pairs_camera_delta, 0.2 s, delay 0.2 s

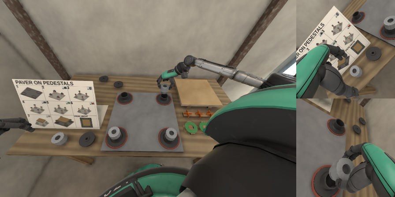R 113 -78 665, -3 67 74, -95 -25 19, 49, tips 16 15 124, 24 79 125, 5 80 125, -10 43 56, -22 42 51. L -448 145 327, -3 66 75, -29 71 -64, 84, tips 15 2 124, 23 -96 126, 6 -96 125, -10 -40 66, -21 -39 59. Base. Head -28 45. Camera 585, 3 -67 -74

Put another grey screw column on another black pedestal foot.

R: position x=+5 y=+4 z=+14 rotation rx=+0.4 ry=-11.4 rz=-12.7 grip=-15 thumb thumb_x=+1 thumb_y=+34 thumb_z=-10 index index_x=-2 index_y=-17 index_z=-3 middle middle_x=+1 middle_y=-17 middle_z=-5 ring ring_x=+0 ring_y=+0 ring_z=+0 little little_x=+0 little_y=+0 little_z=+0 | L: position x=+0 y=+0 z=+0 grip=+1 thumb thumb_x=+0 thumb_y=+0 thumb_z=+0 index index_x=+0 index_y=+0 index_z=+0 middle middle_x=+0 middle_y=+0 middle_z=+0 ring ring_x=+0 ring_y=+0 ring_z=+0 little little_x=+0 little_y=+0 little_z=+0 | base forward=+0 left=+0 turn_left=+0.0
